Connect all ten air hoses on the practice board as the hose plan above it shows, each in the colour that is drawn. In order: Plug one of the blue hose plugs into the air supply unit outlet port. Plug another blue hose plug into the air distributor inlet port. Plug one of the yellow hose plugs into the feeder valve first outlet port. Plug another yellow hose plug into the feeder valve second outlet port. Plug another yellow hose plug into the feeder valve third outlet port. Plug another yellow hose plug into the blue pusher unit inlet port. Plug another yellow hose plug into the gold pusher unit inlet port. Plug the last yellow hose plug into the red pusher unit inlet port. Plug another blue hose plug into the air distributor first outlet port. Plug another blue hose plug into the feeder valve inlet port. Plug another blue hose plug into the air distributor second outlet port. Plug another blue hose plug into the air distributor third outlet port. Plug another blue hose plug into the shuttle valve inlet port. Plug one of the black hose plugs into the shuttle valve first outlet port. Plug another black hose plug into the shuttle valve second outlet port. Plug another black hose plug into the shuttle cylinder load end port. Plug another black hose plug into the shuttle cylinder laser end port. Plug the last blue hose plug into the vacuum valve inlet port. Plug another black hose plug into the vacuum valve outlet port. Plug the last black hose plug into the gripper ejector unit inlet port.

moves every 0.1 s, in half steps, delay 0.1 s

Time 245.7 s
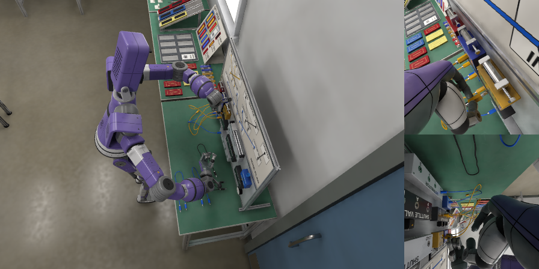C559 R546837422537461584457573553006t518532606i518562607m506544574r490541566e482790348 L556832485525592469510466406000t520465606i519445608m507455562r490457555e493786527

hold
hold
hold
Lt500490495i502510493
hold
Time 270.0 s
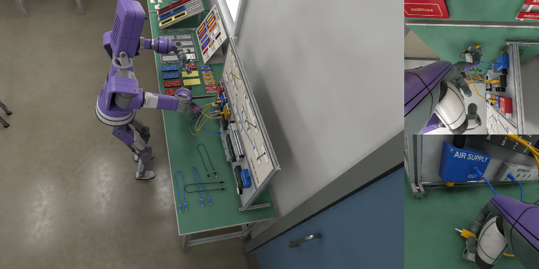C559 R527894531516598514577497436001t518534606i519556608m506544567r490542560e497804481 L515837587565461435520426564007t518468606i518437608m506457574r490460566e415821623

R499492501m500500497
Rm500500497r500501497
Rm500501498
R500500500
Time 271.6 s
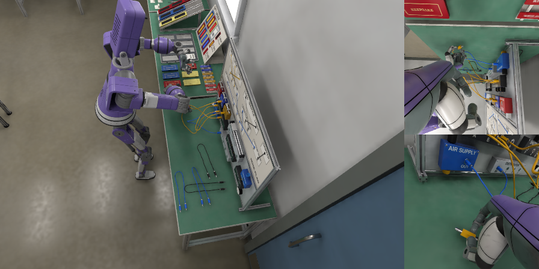C559 R503890533513598516579500439001t518534606i519556608m506545563r490544556e497804481 L515837587565461435520426564007t518468606i518437608m506457574r490460566e415821623

R462484506
R475470507503500503500
R490456507503500506500
R502450507503502506500i501494496
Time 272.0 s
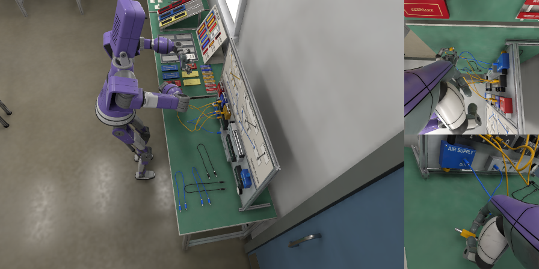C559 R497885534511598518579502439001t518534606i519556608m506545563r490544556e497804482 L515837587565461435520426564007t518468606i518437608m506457574r490460566e415821623

R505446507503502506500
R503448506505502507500
R503448506
R503448506503502506500t501505498
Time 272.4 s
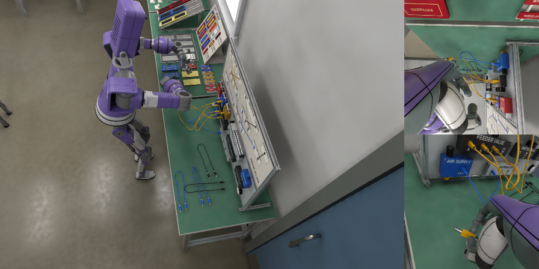C559 R498873536507598521578507438001t518534606i520556608m506545563r490544556e500797480 L515837587565461435520426564007t518468606i518437608m506457574r490460566e415821623

R500448508505502507500
R500448508504502504500
R505448507504502504500
R504456504503500506500
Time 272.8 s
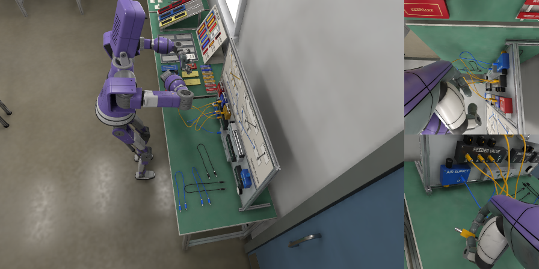C559 R498860537504597524577512437001t518534606i520556608m506545563r490544556e502789477 L515837587565461435520426564007t518468606i518437608m506457574r490460566e415821623

R503468503
R499482501
hold
hold
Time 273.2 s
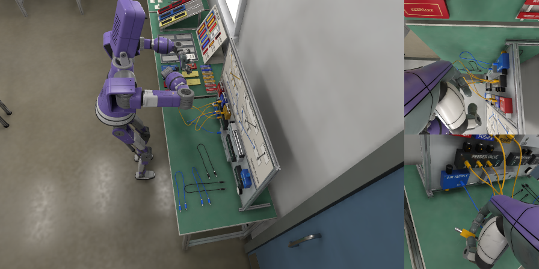C559 R498856538502597524577514437001t518534606i520556608m506545563r490544556e503786476 L515837587565461435520426564007t518468606i518437608m506457574r490460566e415821623

hold
R510492498501504501500
R520480496501510501500
R528470493501514501500
R534464493503516503500
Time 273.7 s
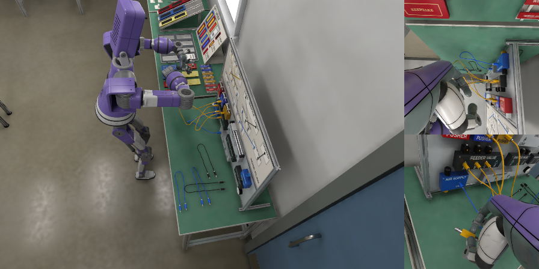C559 R500854537503597525574515435001t518534606i520556608m506545563r490544556e503785475 L515837587565461435520426564007t518468606i518437608m506457574r490460566e415821623

R539458493503518503500
R541456491503518503500
R539456490503518503500
R538456488503518503500e501454487
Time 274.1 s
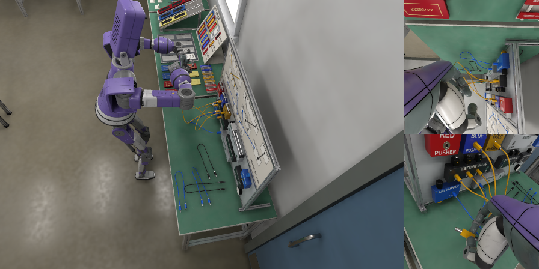C559 R509844536504596527564518425001t518534606i520556608m506545563r490544556e504779470 L515837587565461435520426564007t518468606i518437608m506457574r490460566e415821623

R538458488503518503500
R541460491503518503500e500456494
R543472491503520503500e500462497
R548480492504522501500
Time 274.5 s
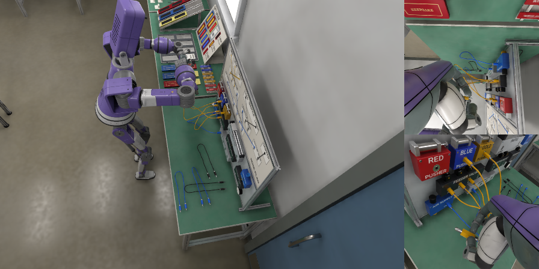C559 R517836534506596528554521418001t518534606i520556608m506545563r490544556e504771469 L515837587565461435520426564007t518468606i518437608m506457574r490460566e415821622

R553490492503524500500
R558498490504526501500
R559500489504526501500t501506498
R560500488503524500500t501507497i501493495
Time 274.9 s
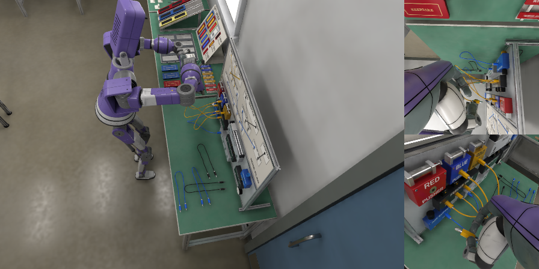C559 R530833532510595530536524410001t518534606i520556608m506545563r490544556e504770469 L515837587565461435520426564007t518468606i518437608m506457574r490460566e415821623

R556500492503522500500t501508496i501492494
R554500495501520501500t501509496i501490494
R541498497500514500500t501510495i501490493
R525498499500508497500t502511495i502489493
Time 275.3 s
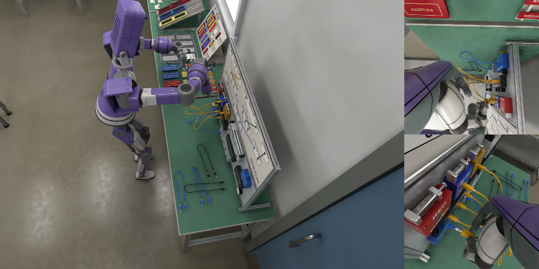C559 R543833530514595529520526406001t518534607i519555608m506545563r490544556e504771472 L515837587565461435520426564007t518468606i518437608m506457574r490460566e415821623

R511500500500504497500t501509496i502491495
Rt501506497i501494496
Rt500505498i501495497
hold
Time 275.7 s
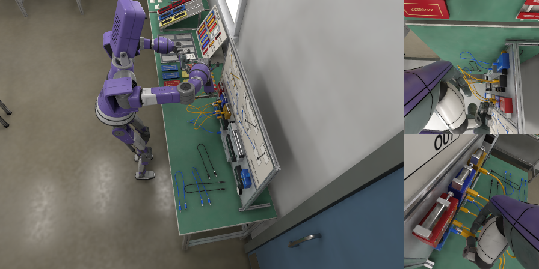C559 R545833530515595528518526405001t519534607i519555608m506545563r490544556e504771473 L515837587565461435520426564007t518468606i518437608m506457574r490460566e415821623

hold
R504498501500498500500
R509496502500496500500
R509496502500496500500
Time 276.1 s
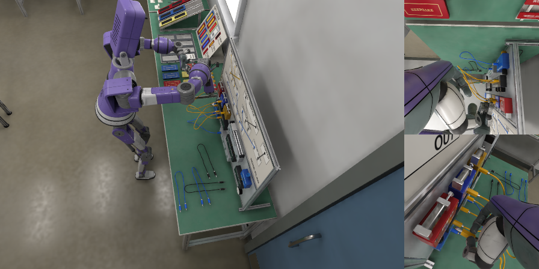C559 R545833530515595529519526405001t519534607i519556608m506545563r490544556e504771473 L515837587565461435520426564007t518468606i518437608m506457574r490460566e415821623

R509496502501496499500
R510496501501496499500
R508496500500496500500
R506498500
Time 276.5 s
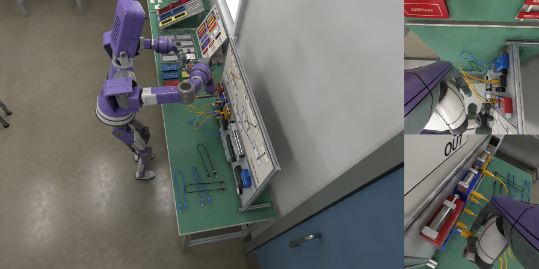C559 R548832530515594530522526406001t519534607i519556608m506545563r490544556e504771473 L515837587565461435520426564007t518468606i518437608m506457574r490460566e415821623

hold
hold
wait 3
R504498501
R507498501
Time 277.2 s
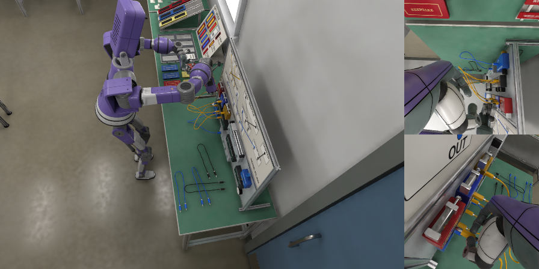C559 R548832530515594530523526406001t519534607i519556608m506545563r490544556e504771473 L515837587565461435520426564007t518468606i518437608m506457574r490460566e415821623

R507500501
R509500502
R509500502
R509500502
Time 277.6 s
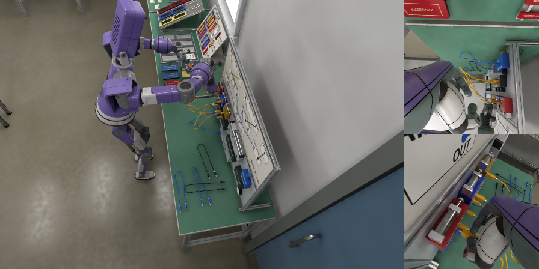C559 R549832531514594529523526406001t518534607i519556608m506545563r490544556e504771474 L515837587565461435520426564007t518468606i518437608m506457574r490460566e415821623

Rt501506498i501493496
Rt502507497i502492495
Rt502508496i502491494
Rt502509496i502490494
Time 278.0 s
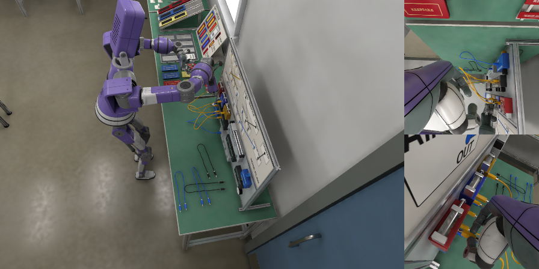C559 R550832531515594529523526406001t518534607i519556608m506545563r490544556e504771475 L514837587565461435520426564007t518468606i518437608m506457574r490460566e415821623

Rt502510495i502489493
Rt502511495
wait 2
R503500500t503517490i504484488m500500501r500499500
R504500501t503523485i505479483
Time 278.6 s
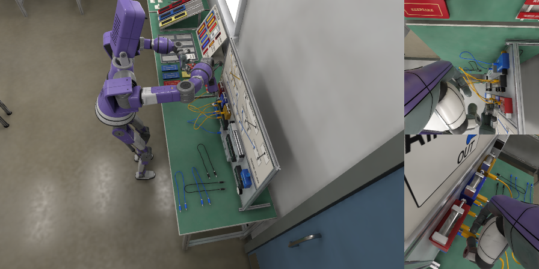C559 R550832531515594530523526406001t518534607i519556608m506545563r490544556e504771475 L515837587565461435520426564007t518468606i518437608m506457574r490460566e415821623

R507500501t504524485
R509500502t504524484i506478482
R510500501m500500499
R511500502r500501500
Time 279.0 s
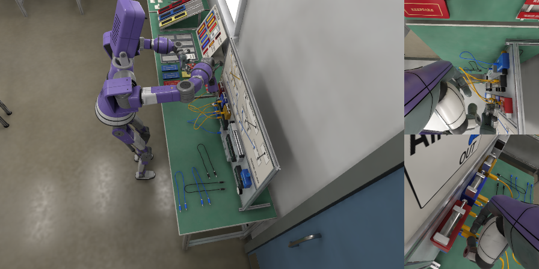C559 R551832531514594529523526406000t518535607i519556608m506545563r490543556e504771476 L514837587565461435520426564007t518468606i518437608m506457574r490460566e415821623

R513500501
R514498502
R516500501
R513500501
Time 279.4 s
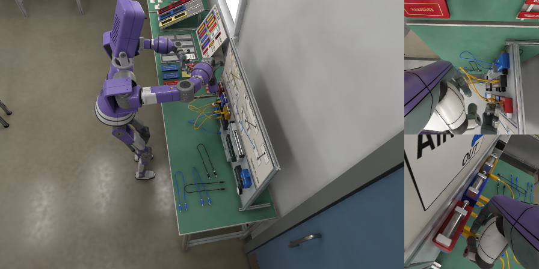C559 R552832531514594530523526406000t518535607i519556608m506545563r490544556e503771477 L514837587565461435520426564007t518468606i518437608m506457574r490460566e415821623

hold
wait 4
R507500501
R504500501
R503500500
